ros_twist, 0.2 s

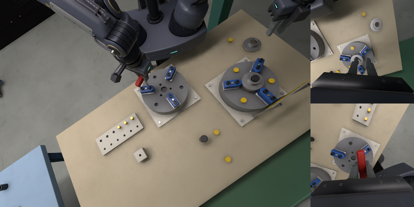R 336 -89 235, -1 0 -100, -60 -80 0, 20. L 303 398 293, 0 -1 -100, 0 100 -1, 24. Base. Camera 638 22 763, -31 -14 -94, 13 97 -19

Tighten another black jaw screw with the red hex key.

right_twist: {linear: {x: 0.001, y: 0.001, z: -0.007}, angular: {x: 0.00, y: 0.00, z: 0.00}}
right_gripper: {position: 0.000}
left_twist: {linear: {x: 0.000, y: 0.000, z: 0.000}, angular: {x: 0.00, y: 0.00, z: 0.00}}
left_gripper: {position: 0.024}
cmd_vel: {linear: {x: 0.000, y: 0.000}, angular: {z: 0.00}}
